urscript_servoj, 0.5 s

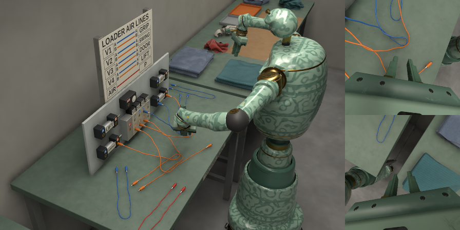R joints 66 77 -49 123 128 -112 35, 400 -336 225, 15 15 -98, 71 -71 0, 26. L joints 84 86 -101 105 135 -60 -56, 399 371 92, 16 -55 -82, -96 -28 -1, 26. Torso joints 359. Base. Camera -201 1751 1234, 36 -74 -57, -89 -45 1
servoj([1.1583, 1.3403, -0.8540, 2.1472, 2.2309, -1.9515, 0.6174]) # right
rq_move(196) # right
servoj([1.4685, 1.5023, -1.7615, 1.8347, 2.3492, -1.0504, -0.9737]) # left
rq_move(196) # left
set_torso([0.359])
set_base([0.000, 0.000, 0.0000])

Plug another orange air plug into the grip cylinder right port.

servoj([1.3983, 1.4844, -1.7561, 1.9453, 2.4201, -1.3406, -1.3014]) # left
set_base([0.000, 0.000, -0.0002])
